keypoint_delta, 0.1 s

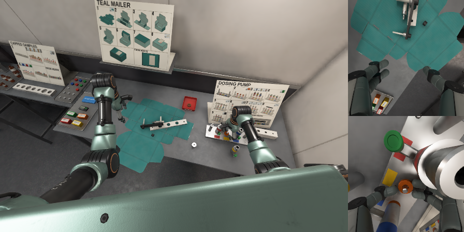R 348 784 368, 1 100 -4, -29 4 96, 26, tips 0 -24 130, 12 19 131, -12 18 131. L -285 605 404, 0 100 1, 23 1 -97, 72, tips 0 45 146, 12 -44 147, -12 -44 147. Base. Head -7 57. Camera 806, 0 84 54, 100 0 0

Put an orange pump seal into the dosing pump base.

R500479500505500486496501516t500493501i500509500m500510500 L500500500502500496499499504t500500500i500500500m500500500 B500500500
